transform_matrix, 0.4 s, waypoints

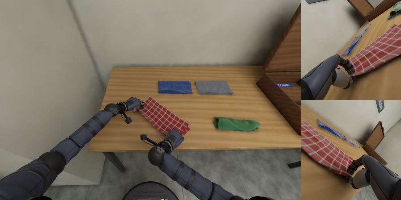R 406 -130 22, 26 -27 -93, 71 -60 37, 9, tips 15 36 124, 23 59 125, 6 59 125, -10 41 61, -21 39 55. L 601 69 23, 26 -26 -93, -66 65 -37, 9, tips 15 -36 123, 23 -60 125, 6 -61 125, -10 -41 61, -21 -40 55. Base. Head 0 50. Camera 127 0 681, 64 0 -77, 0 -100 0
right matrix: 0.658 0.705 0.264 0.406 0.753 -0.603 -0.265 -0.130 -0.028 0.373 -0.927 0.022; gripper: 0.009; thumb: 0.015 0.036 0.124; index: 0.023 0.059 0.125; middle: 0.006 0.059 0.125; ring: -0.010 0.041 0.061; little: -0.021 0.039 0.055
left matrix: -0.703 -0.660 0.264 0.601 -0.711 0.653 -0.261 0.069 -0.001 -0.371 -0.929 0.023; gripper: 0.009; thumb: 0.015 -0.036 0.123; index: 0.023 -0.060 0.125; middle: 0.006 -0.061 0.125; ring: -0.010 -0.041 0.061; little: -0.021 -0.040 0.055
base: 0.000 0.000 0.000
head: 0.000 0.872

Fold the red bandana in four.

right matrix: 0.658 0.705 0.265 0.403 0.752 -0.603 -0.266 -0.127 -0.028 0.375 -0.927 0.023; gripper: 0.021; thumb: 0.015 0.028 0.124; index: 0.023 0.065 0.126; middle: 0.006 0.065 0.125; ring: -0.010 0.040 0.066; little: -0.021 0.039 0.059
left matrix: -0.703 -0.660 0.264 0.598 -0.711 0.653 -0.262 0.072 0.000 -0.372 -0.928 0.024; gripper: 0.022; thumb: 0.015 -0.029 0.124; index: 0.024 -0.065 0.125; middle: 0.006 -0.066 0.125; ring: -0.010 -0.041 0.066; little: -0.022 -0.040 0.059
head: 0.000 0.875
